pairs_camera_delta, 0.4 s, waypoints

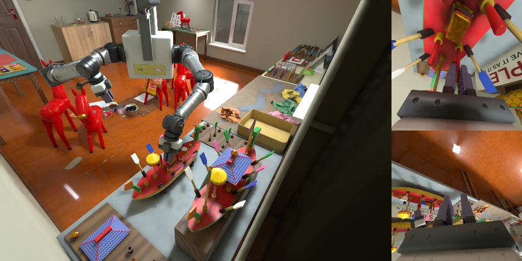R -440 -161 940, 19 67 71, -20 -69 70, 20. L -128 133 867, -17 93 32, 93 26 -26, 9. Base. Camera 1552, 4 -79 -62

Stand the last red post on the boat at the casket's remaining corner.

R: position x=+0 y=+0 z=+0 grip=+1 | L: position x=+0 y=+7 z=+5 grip=-9
